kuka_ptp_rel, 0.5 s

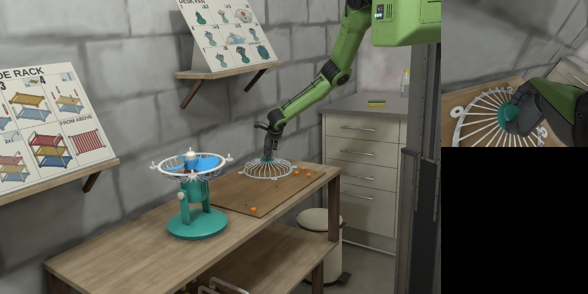R joints -12 38 63 -60 122, 252 -588 75, 16 -7 -98, -40 -92 0, 34, tips 15 22 124, 24 71 125, 6 71 124, -10 40 60. Torso joints 942. Base. Camera 888 975 613, -25 -93 -27, -96 28 -7

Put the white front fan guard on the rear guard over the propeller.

PTP_REL {A1 -5.22, A2 3.14, A3 10.56, A4 -6.59, A5 3.11}
GRIP(19.5)
SET_thumb({thumb_x -0.8, thumb_y 1.2, thumb_z -0.2})
SET_index({index_x 0.2, index_y 1.1, index_z 0.2})
SET_ring({ring_x 0.0, ring_y 0.9, ring_z -1.3})
